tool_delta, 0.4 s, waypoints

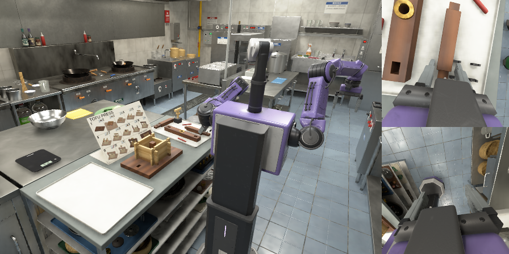R 854 427 1227, 0 100 0, 86 0 -52, 94. L 103 770 1623, -40 87 30, 60 -1 80, 50. Base. Camera 805, 1 42 91, 100 -2 0

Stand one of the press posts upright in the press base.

R500500500 L495498507500500500500 B500500500
